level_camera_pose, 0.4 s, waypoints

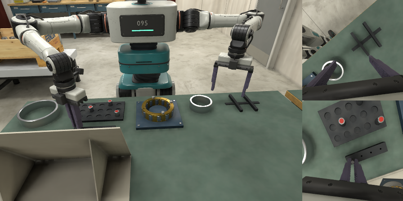R -302 493 591, 0 100 0, 89 0 -45, 12. L 344 452 769, 0 100 0, 89 0 -45, 122. Base. Camera 1405, -1 55 84, 100 2 0
R424623398500600500589500455012 L586613442500600500589500455122 B500500500

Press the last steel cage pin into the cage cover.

R435612402500600500589500454000 B499500500
